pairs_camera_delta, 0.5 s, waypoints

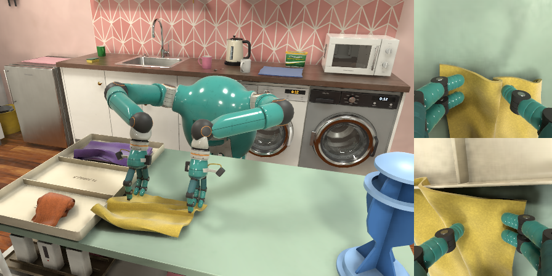R -240 183 1003, -11 99 6, 26 -3 96, 44, tips 0 -31 145, 12 30 146, -12 30 146. L -40 209 947, -12 99 6, -27 3 -96, 45, tips 0 31 146, 12 -31 147, -12 -31 147. Base. Camera 1408, 1 -91 -41

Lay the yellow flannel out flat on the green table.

R: position x=+3 y=-8 z=+2 rotation rx=+3.4 ry=+0.4 rz=-1.0 grip=+18 thumb thumb_x=+0 thumb_y=-6 thumb_z=+0 index index_x=+0 index_y=+13 index_z=+1 middle middle_x=+0 middle_y=+13 middle_z=+1 | L: position x=+3 y=-8 z=+1 rotation rx=+3.6 ry=+0.6 rz=-1.2 grip=+16 thumb thumb_x=+0 thumb_y=+6 thumb_z=+0 index index_x=+0 index_y=-12 index_z=+0 middle middle_x=+0 middle_y=-10 middle_z=+0 | base forward=+0 left=+0 turn_left=+0.0
